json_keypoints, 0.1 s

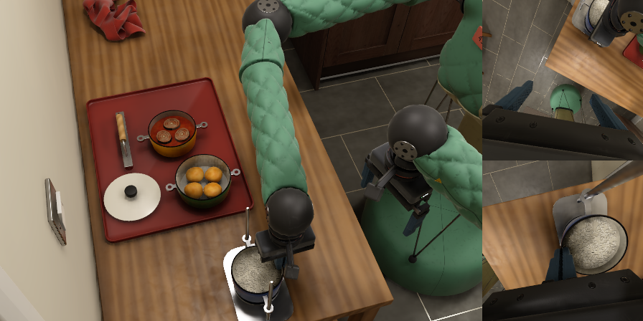R 858 134 77, 1 0 -100, 97 -24 1, 3. L 694 217 288, 0 0 -100, 0 -100 0, 110. Camera 1200 533 1153, -31 -50 -81, -86 52 0
{"right": {"points": [856.7, 134.6, 197.1, 846.4, 137.0, 77.0, 869.2, 131.3, 77.3]}, "left": {"points": [694.4, 217.0, 407.6, 694.2, 152.1, 287.6, 694.1, 282.1, 287.6]}}

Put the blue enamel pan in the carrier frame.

{"right": {"points": [855.3, 134.5, 193.5, 847.3, 136.3, 73.4, 866.7, 131.4, 73.7]}, "left": {"points": [694.4, 216.9, 407.6, 694.2, 152.0, 287.6, 694.2, 282.0, 287.6]}}
